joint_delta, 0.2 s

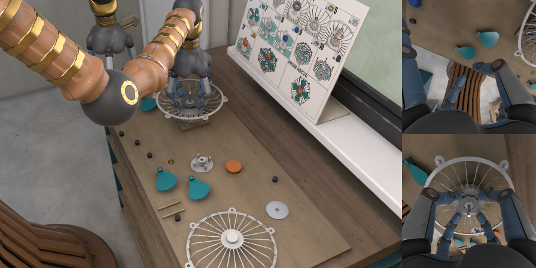R joints 12 32 -61 80 27 -95 119, 631 38 99, 0 0 -100, 32 -95 0, 65, tips 0 -42 179, 42 0 179, 0 43 179, -42 0 179. L joints 52 74 -130 122 -127 67 65, 443 189 139, 0 0 -100, 95 -32 0, 30, tips 0 25 179, 146 0 157, 0 -25 179, -146 0 157. Torso joints 574. Base. Camera 230 -881 819, 33 68 -65, 90 -43 0

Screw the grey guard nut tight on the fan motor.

R520524448497535515282501t500500500i500500500m500500500r500500500 L500500500500500500500501t500500500i500500500m500500500r500500500 B500500500
